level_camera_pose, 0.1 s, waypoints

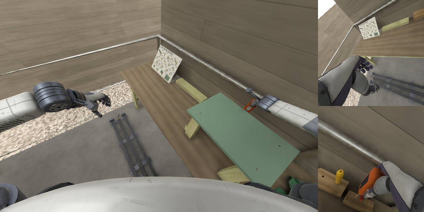R 628 578 450, 5 97 24, 82 -17 55, 37, tips 10 11 127, 20 63 127, -3 64 134, -10 41 57, -22 41 52. L -274 429 314, 0 100 0, -27 0 -96, 54, tips 15 -13 125, 21 -81 126, 4 -82 125, -13 -81 122, -27 -84 109. Base. Head 0 52. Camera 845, 0 79 62, 100 0 0
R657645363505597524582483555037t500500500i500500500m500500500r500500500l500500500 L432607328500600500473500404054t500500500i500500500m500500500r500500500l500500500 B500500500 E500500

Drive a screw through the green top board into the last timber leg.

R657647362506597524582482555023t503526499i500484496m504485495r499500500 L431607328501600500474500403054t501500500i501501500 E499500
